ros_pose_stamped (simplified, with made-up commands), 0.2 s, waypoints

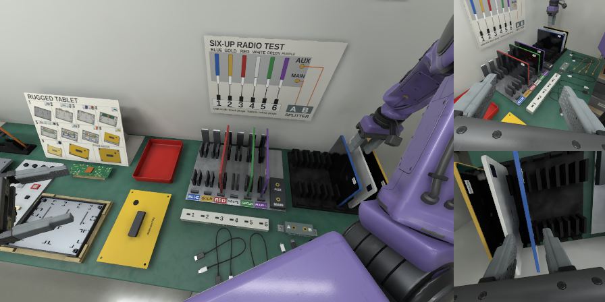R 321 -593 1036, -1 0 -100, 47 88 0, 40. L 383 221 1185, 13 -93 -33, -98 -7 -17, 94. Base. Head -21 52. Camera 120 -27 1527, 57 -22 -79, -36 -93 0
right_pose: {position: {x: 0.3206, y: -0.5933, z: 1.0357}, orientation: {x: -0.243, y: -0.970, z: -0.001, w: 0.004}}
right_gripper: {position: 0.0404}
left_pose: {position: {x: 0.3835, y: 0.2211, z: 1.1849}, orientation: {x: 0.563, y: -0.590, z: 0.469, w: 0.339}}
left_gripper: {position: 0.0940}
base: {forward: 0.0000, left: 0.0000, turn_left: 0.000}
head: {pan: -0.370, tilt: 0.913}

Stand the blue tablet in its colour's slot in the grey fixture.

right_pose: {position: {x: 0.3193, y: -0.5926, z: 1.0045}, orientation: {x: -0.247, y: -0.969, z: 0.003, w: 0.000}}
right_gripper: {position: 0.0329}
left_pose: {position: {x: 0.3836, y: 0.2213, z: 1.1848}, orientation: {x: 0.563, y: -0.590, z: 0.469, w: 0.339}}
